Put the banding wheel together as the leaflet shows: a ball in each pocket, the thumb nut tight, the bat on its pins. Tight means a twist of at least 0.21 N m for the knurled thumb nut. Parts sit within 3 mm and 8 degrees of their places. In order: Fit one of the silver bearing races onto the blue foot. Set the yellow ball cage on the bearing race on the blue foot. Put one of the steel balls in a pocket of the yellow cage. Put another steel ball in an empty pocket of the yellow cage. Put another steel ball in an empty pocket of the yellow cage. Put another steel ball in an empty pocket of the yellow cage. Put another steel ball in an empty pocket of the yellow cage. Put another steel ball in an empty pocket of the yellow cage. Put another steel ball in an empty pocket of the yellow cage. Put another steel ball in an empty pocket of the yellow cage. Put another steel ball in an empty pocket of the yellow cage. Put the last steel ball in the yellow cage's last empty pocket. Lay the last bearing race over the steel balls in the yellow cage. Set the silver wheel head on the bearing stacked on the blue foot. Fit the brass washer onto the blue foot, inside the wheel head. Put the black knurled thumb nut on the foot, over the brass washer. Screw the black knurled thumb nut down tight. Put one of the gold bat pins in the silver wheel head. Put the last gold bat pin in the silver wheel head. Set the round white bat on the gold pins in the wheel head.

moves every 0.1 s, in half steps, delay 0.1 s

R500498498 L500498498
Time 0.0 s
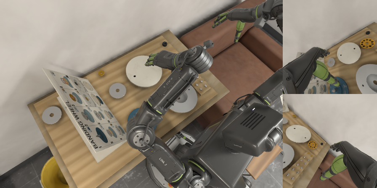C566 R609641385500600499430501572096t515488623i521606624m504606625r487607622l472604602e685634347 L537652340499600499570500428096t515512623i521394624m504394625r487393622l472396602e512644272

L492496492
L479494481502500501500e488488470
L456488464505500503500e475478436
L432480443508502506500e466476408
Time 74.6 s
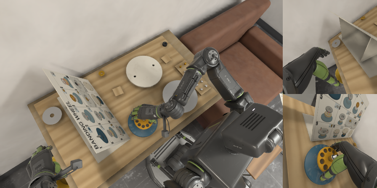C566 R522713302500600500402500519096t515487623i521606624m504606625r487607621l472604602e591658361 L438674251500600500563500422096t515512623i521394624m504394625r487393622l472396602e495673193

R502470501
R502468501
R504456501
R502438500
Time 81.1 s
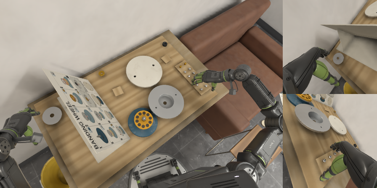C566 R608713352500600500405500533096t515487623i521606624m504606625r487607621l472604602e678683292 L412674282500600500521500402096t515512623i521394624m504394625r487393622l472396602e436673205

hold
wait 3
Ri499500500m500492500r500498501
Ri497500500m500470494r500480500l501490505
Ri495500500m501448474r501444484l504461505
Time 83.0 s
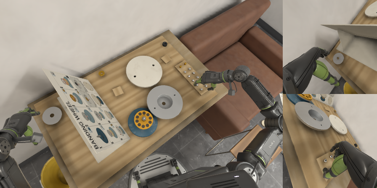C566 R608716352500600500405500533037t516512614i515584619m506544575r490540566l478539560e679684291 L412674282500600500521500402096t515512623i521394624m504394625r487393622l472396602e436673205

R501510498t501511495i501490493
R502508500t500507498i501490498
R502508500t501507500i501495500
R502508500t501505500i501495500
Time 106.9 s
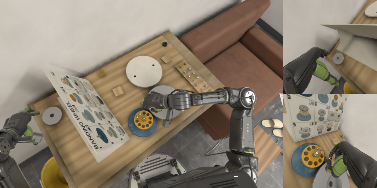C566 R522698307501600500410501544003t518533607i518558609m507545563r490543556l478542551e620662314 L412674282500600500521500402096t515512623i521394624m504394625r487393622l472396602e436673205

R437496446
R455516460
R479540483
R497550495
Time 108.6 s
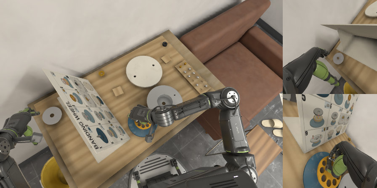C566 R513713300500600500411500545004t518533607i518558609m507545563r490543556l478542551e608666315 L412674282500600500521500402096t515512623i521394624m504394625r487393622l472396602e436673205

Rt500496501i499503500
Rt500494501i499505500
Rt500494500i499507499m500499505r500500503l501499504
Rt500499499i500505499m500499506r500499504l500499503
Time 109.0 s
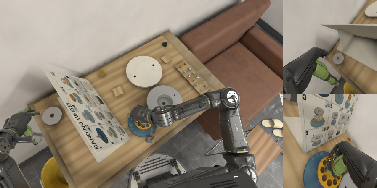C566 R513712300500600500411500545012t518527608i518563609m507545564r490542557l478541552e608666315 L412674282500600500521500402096t515512623i521394624m504394625r487393622l472396602e436673205

Ri500502499m500500506r500498507l501498506
R502496500m500500506r500499504l500500503
R502484500m500500505r500501503l500500503
R501466498m500499504r500500502l500500502
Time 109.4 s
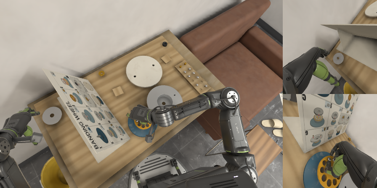C566 R513711300500600500411500545012t518528607i518566608m507544572r490541563l478540557e608666315 L412674283500600500521500402096t515512623i521394624m504394625r487393622l472396602e436673205

R503436497r500500502
R511416503500502500500
R546446527500504500500r500499501l501500501e543478497
R584490553500508500500e584504507
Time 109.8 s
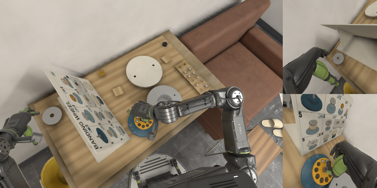C566 R517698303500600500411500546011t518528607i518566608m507543574r490541565l478540559e613660313 L412674282500600500521500402096t515512623i521394624m504394625r487393622l472396602e436673205

R602512567500510500500r500499501l501499501e601522509
R605520570500508500500e604530502
R602522567500508500500e600534495
R601520565500510498500e596534488
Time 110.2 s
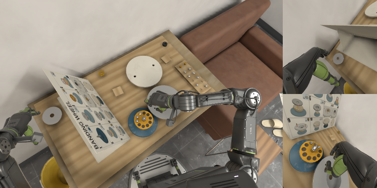C566 R539702318499600500415499552011t518528607i518566608m507543574r490540566l479539560e636666314 L412674283500600500521500402096t515512623i521394624m504394625r487393622l472396602e436673205

R601518565500510498500e594530480
R604520566500508498500e590528473
R604520566500508500500e581530469
R604520568500510500500e575526464
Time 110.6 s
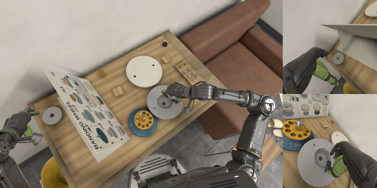C566 R562707332500600500419500558011t518528607i518566608m507543574r490540566l479539560e657673308 L412674282500600500521500402096t515512623i521394624m504394625r487393622l472396602e436673205

R602520567500510500500
R604520566500510498500
R604520566502510500500
R601520565502508500500
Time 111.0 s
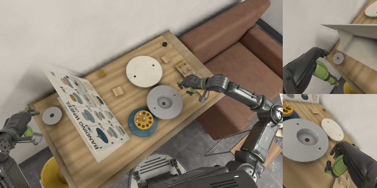C566 R587712349500600500424500565011t518528607i518566608m507543574r490540566l479539560e670679299 L412674282500600500521500402096t515512623i521394624m504394625r487393622l472396602e436673205

R594518558500508500500
R582518553500508500500
R559518536
R532514519
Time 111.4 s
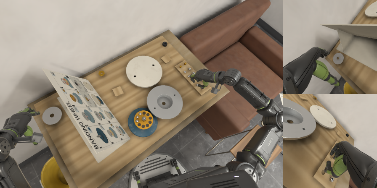C566 R603717359499600500426500568011t518528607i518566608m507543574r490540566l479539560e676683294 L412674283500600500521500402096t515512623i521394624m504394625r487393622l472396602e436673205

R514506507500502498500
R504500501e501490498
Re501490498
hold
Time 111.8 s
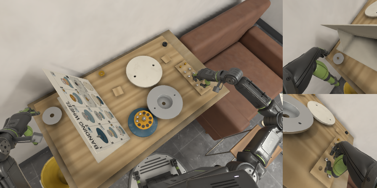C566 R604717359500600499427501568011t518528607i518566608m507543574r490540566l479539560e676682294 L412674282500600500521500402096t515512623i521394624m504394625r487393622l472396602e436673205

hold
hold
R500506500
R500514498
R501520498
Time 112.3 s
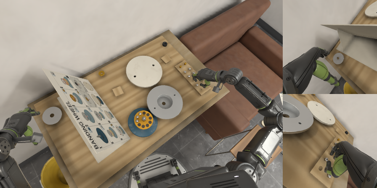C566 R603719359500600499427501568011t518528607i518566608m507543574r490540566l479539560e676682294 L412674282500600500521500402096t515512623i521394624m504394625r487393622l472396602e436673205

R503520497
R501516498
R502510500
R502504500
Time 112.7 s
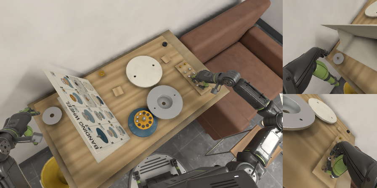C566 R603723359500600499427501568011t518528607i518566608m507543574r490540566l479539560e677683293 L412674282500600500521500402096t515512623i521394624m504394625r487393622l472396602e436673205

hold
Rt500505500i501495500
hold
Ri501495500
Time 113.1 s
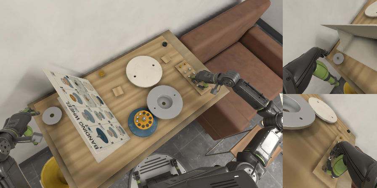C566 R604723359500600499427501568007t518531607i518563608m507543574r490540566l479539560e677683293 L412674282500600500521500402096t515512623i521394624m504394625r487393622l472396602e436673205

Rt500499500i500495500
Rt500497500i500495500
Rt500500498i500498498
Rt500507497i501494496m500500498r500501498l500500498
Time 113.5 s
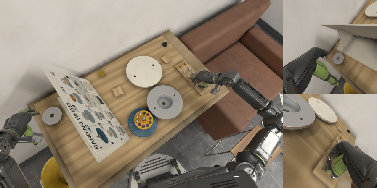C566 R603723359500600499427501568005t518530607i518558609m507543574r490540566l479539560e677683293 L412674282500600500521500402096t515512623i521394624m504394625r487393622l472396602e436673205

R501500498t501512494i502490493m500500497r500500497
Rt501512495m500500497l501500497
Rt501513494i502487493m500500497r500500497
Rm500500497r500500497l501501497
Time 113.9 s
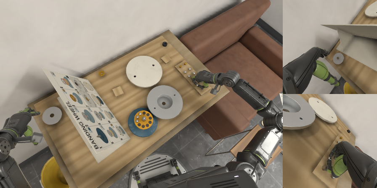C566 R604723359500600499427501568003t518533606i519558607m507543571r490540563l479539557e677683293 L412674282500600500521500402096t515512623i521394624m504394625r487393622l472396602e436673205

R502496500i500487493m500500497
Rt504512493m500500497r500500497l500500498
R500492498t504508495i493492495m500500497l500500498
R500492498t504504497i493494496m500500497r500501497l500500498
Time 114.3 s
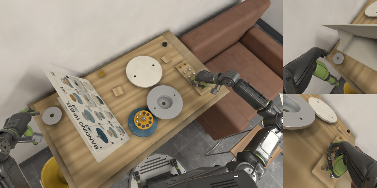C566 R603723359500600499427501568002t516534606i524557608m507543566r490540559l479539554e677683293 L412674282500600500521500402096t515512623i521394624m504394625r487393622l472396602e436673205

R502494500m500500497l500501498
Ri500493496m500501498r500501498
Rr500501499l500501499
Rt500505497m500501499r500501499l500501499
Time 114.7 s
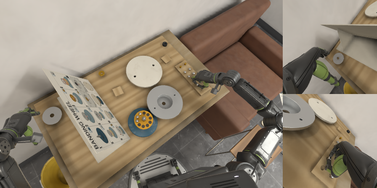C566 R604722359500600499427501568003t519533606i518558608m507544564r490541557l478540552e677683293 L412674282500600500521500402096t515512623i521394624m504394625r487393622l472396602e436673205

R501496498m500501499r500501499
R499484496t500506497r499501499l500501499
R492470492502498501500i502492496r499502499
R464468474500492502500
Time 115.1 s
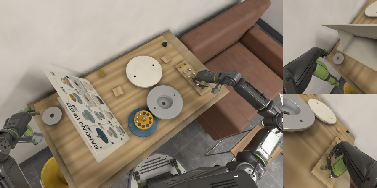C566 R603719359500600500427500568003t519533606i518558608m507545563r490543556l478542551e677683293 L412674283500600500521500402096t515512623i521394624m504394625r487393622l472396602e436673205

R439472454500488500500t500507496r500501500
R425476443500484498500i501491495
R422478439500482500500
R420478440500482500500t500508496e471480524
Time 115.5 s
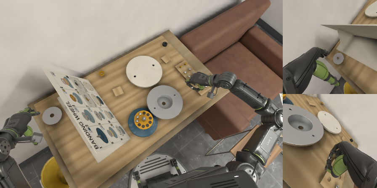C566 R587714347500600500419500559003t519533606i518558608m507545563r490543556l478542551e672681298 L412674282500600500521500402096t515512623i521394624m504394625r487393622l472396602e436673205

R423478441500484500500
R423478441500482500500i502490494
R422478439499482502500t500509495
R422478439499484502500
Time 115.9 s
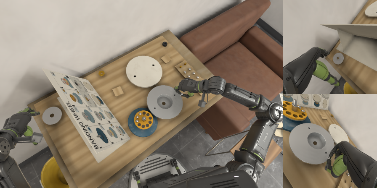C566 R567709333500600500411500546003t519533606i518558608m507545563r490543556l478542551e663676304 L412674282500600500521500402096t515512623i521394624m504394625r487393622l472396602e436673205

R423478441500482500500
R420478440500482500500t500510495e437474529
R422478439500484502500i502489494
R422478439500482502500
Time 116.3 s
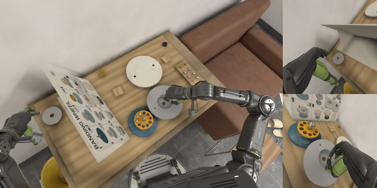C566 R551705321500600500407500536003t519533606i518557608m507545563r490543556l478542551e649671311 L412674282500600500521500402096t515512623i521394624m504394625r487393622l472396602e436673205

R422478439498482500500
R423478441498482500500t500511494
R422478439500482502500e420476510
R422478439500484502500i503489493e419472505
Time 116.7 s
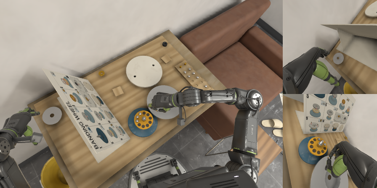C566 R531700307500600500402500521003t518533607i518557608m507545563r490543556l478542551e631667315 L412674283500600500521500402096t515512623i521394624m504394625r487393622l472396602e436673205

R425480441500484502500t501512493i503488493e418478501
R430490446500484502500e421486498
R442504453500488500500
R466528472500492500500t504510494i494491494
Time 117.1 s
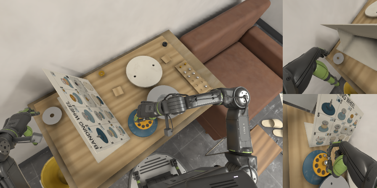C566 R518699297501600500401501511002t516534606i527555607m507545563r490543556l478542551e614663314 L412674282500600500521500402096t515512623i521394624m504394625r487393622l472396602e436673205

R489548490t504506496i493494496
R502548500t504505497i493495497
R504536501i496494497
R503518497i499494497
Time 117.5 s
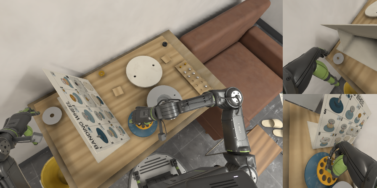C566 R516709296500600500401500510003t520533607i518558608m507545563r490543556l478542551e613668316 L412674283500600500521500402096t515512623i521394624m504394625r487393622l472396602e436673205

R503504497
hold
Rt500506496i501494497
R502498500
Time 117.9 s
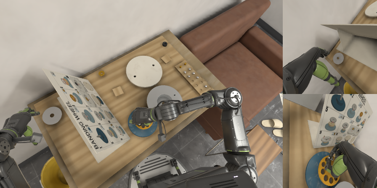C566 R516709296500600500401500510003t520533607i518558608m507545563r490543556l478542551e613669316 L412674282500600500521500402096t515512623i521394624m504394625r487393622l472396602e436673205

hold
R502500500t500507496i501493497
R502504500
R504510499
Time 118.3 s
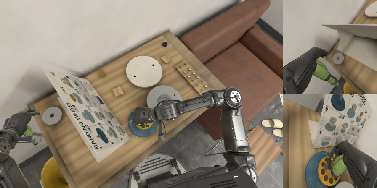C566 R516710296500600500401500510003t520533606i518558608m507545563r490543556l478542551e613669316 L412674282500600500521500402096t515512623i521394624m504394625r487393622l472396602e436673205

R504512499i502492496
R502510500t500506497i501494497
Rt500502499i500498499
R501500498t500499500i499501500
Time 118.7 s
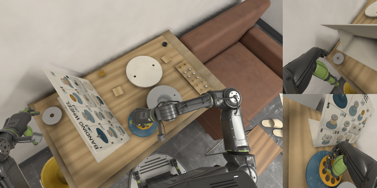C566 R516713296500600500401500510004t520533607i518558608m507545563r490543556l478542551e613670316 L412674283500600500521500402096t515512623i521394624m504394625r487393622l472396602e436673205

Rt500496501i499503500
Rt500494501i499505499
Rt499496500i499507500m500499505r500498504l500498504
Rt498499499i499504500m500499506l501497504
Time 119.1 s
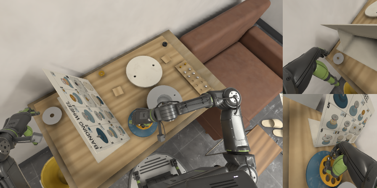C566 R516713296500600500401500510012t519528607i517564608m507544565r490542558l478540553e613670316 L412674282500600500521500402096t515512623i521394624m504394625r487393622l472396602e436673205

Ri500502500m500500506r500498506l500499504
R502496500m500500506l500500502
R502482500m500500505r500500504l500500502
R504462499m500499504r500500502
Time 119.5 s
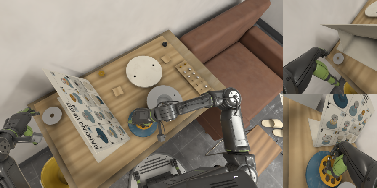C566 R516711296500600500401500510011t518528606i518565608m507544572r490541563l478540556e613670316 L412674283500600500521500402096t515512623i521394624m504394625r487393622l472396602e436673205

R509430502r500500502l501500502e504462491
R518416512500502500500r500500502e512456489
R546448544500504500500l500500502e545486499
R578496577500506500500r500499501l500500502e580520506
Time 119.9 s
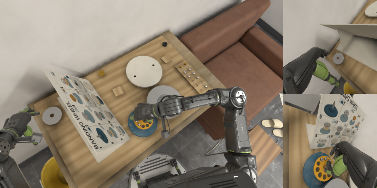C566 R520698300500600500401500512011t518528606i518565608m507543574r490541565l479539558e618664315 L412674282500600500521500402096t515512623i521394624m504394625r487393622l472396602e436673205

R594520593500508500500e594536505
R596522593500508500500e590536497
R596520591500506500500e584532491
R593520590500506500500
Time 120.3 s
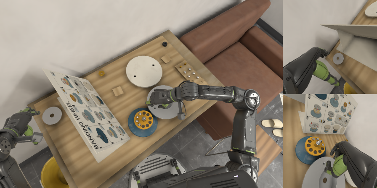C566 R541702321500600500401500517011t518528606i518565608m507543574r490540566l478539559e639672314 L412674283500600500521500402096t515512623i521394624m504394625r487393622l472396602e436673205

R591520590500508500500
R594520591500508498500
R594518591501508498500
R593518590502508500500
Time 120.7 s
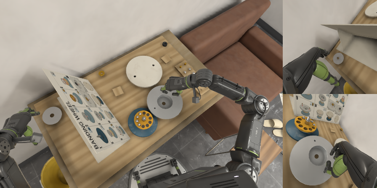C566 R561707341500600500403500523011t518528606i518565608m507543574r490540566l478539559e652679310 L412674283500600500521500402096t515512623i521394624m504394625r487393622l472396602e436673205

R593520590500508500500e533514485
R593520590500506500500e526510487
R594520591502506500500e516510492
R593520590501508498500
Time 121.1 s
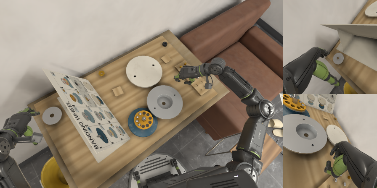C566 R584713364500600500404500528011t518528606i518565608m507543574r490540566l478539559e658682308 L412674283500600500521500402096t515512623i521394624m504394625r487393622l472396602e436673205

R588518585500508498500
R577518575500506500500
R554516550502504500500
R532516527
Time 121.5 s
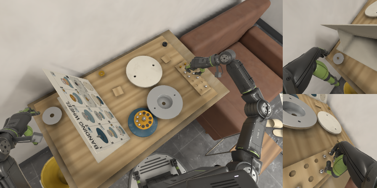C566 R598716378500600499405500532011t518528606i518565608m507543574r490540566l478539559e657684309 L412674283500600500521500402096t515512623i521394624m504394625r487393622l472396602e436673205

R513508511
hold
hold
hold
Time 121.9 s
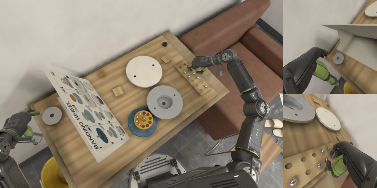C566 R600718379500600500405500532011t518528606i518565608m507543574r490540566l478539559e656684309 L412674282500600500521500402096t515512623i521394624m504394625r487393622l472396602e436673205

hold
R504506499
R504514501
R506518500
R504518501
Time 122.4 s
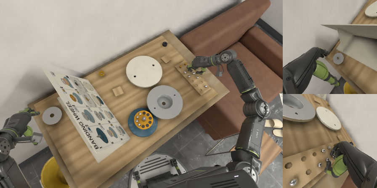C566 R600720379500600500405500532011t518528606i518565608m507543574r490540566l478539559e656686309 L412674282500600500521500402096t515512623i521394624m504394625r487393622l472396602e436673205

R504514499
R502510500
hold
hold
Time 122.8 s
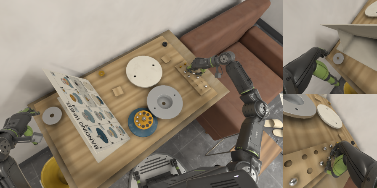C566 R601723380500600500405500532011t518528606i518565608m507543574r490540566l478539559e657687309 L412674283500600500521500402096t515512623i521394624m504394625r487393622l472396602e436673205

Rt499505500i500495500
hold
Rt500504500i501495500
Rt500502500i500495500
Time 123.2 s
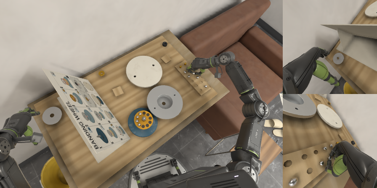C566 R601723380500600500405500532005t517532607i518561608m507543574r490540566l478539559e657687309 L412674283500600500521500402096t515512623i521394624m504394625r487393622l472396602e436673205

Rt500497500i500497500
Rt501502498i501496498m500500499r500500499l501500499
R501500498t501508495i501492495m500500497r500500497l501500497
Rt501512494i502489493
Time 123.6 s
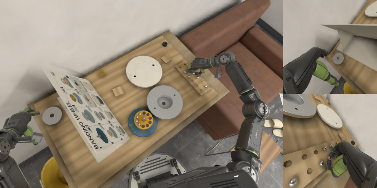C566 R601723380500600500405500532003t518533606i518558607m507543573r490540565l479539558e657687309 L412674283500600500521500402096t515512623i521394624m504394625r487393622l472396602e436673205

Rm500500497r500500497l501500497
Rt501512494i502487493m500500497r500500497
Rm500500497l500500498
R501496498m500500497r500500497l500500498
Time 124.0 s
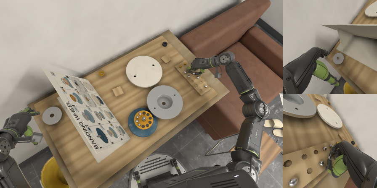C566 R601723380500600500405500532002t516534606i525557608m507543568r490540561l479540555e657687309 L412674283500600500521500402096t515512623i521394624m504394625r487393622l472396602e436673205

R501492498
R501480498t504510495i495490494m500500497r500501497l500501498
R496470493t504506497i494493496m500500497l500501498
R477468467500492500500t504504497i495494496m500500497r500501498l500501498e509484494
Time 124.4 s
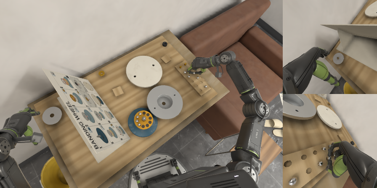C566 R600720379500600500405500532002t517534606i521558608m507543565r490540558l479540553e657686309 L412674283500600500521500402096t515512623i521394624m504394625r487393622l472396602e436673205

R457472437500484500500i499494496m500501498r500501499e516486492
R447478423500480500500t501505497l500501499e518492489
R442482420500480502500i501493496m500501499r500501499
R442486418498480500500t499507497i501491496r499501499
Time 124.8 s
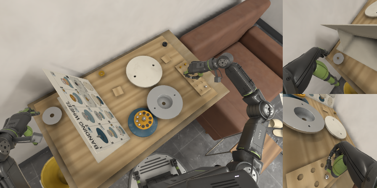C566 R589715364500600501402500519003t520533606i518558608m507544563r490541557l478541551e660684307 L412674282500600500521500402096t515512623i521394624m504394625r487393622l472396602e436672204

R442486418498478500500t500509496i502490495r499501499
R442484418500478500500t500509495r500502499
R442484418500480500500t500510495i502490494
R442484418499480502500r500501500e484488508
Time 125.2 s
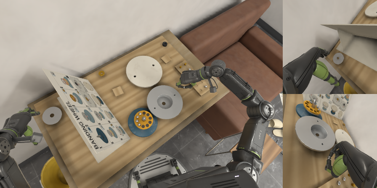C566 R575712345501600500400501503003t519533606i519558608m507545563r490543556l478542551e659683307 L412674282500600500521500402096t515512623i521394624m504394625r487393622l472396602e436672204

R442486418499478502500t501511494i502489493
R444486417500478500500t501512494i503488493
R442484418500478500500t501512493i503487492
R442484420498480500500
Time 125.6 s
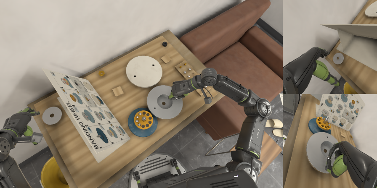C566 R562709328501600500401501486003t518533606i522558608m507545563r490543556l478542551e653681310 L412674283500600500521500402096t515512623i521394624m504394625r487393622l472396602e436673205

R440484418498480500500
R438484421500478502500e447482518
R435484424500478502500
R432486427498480500500
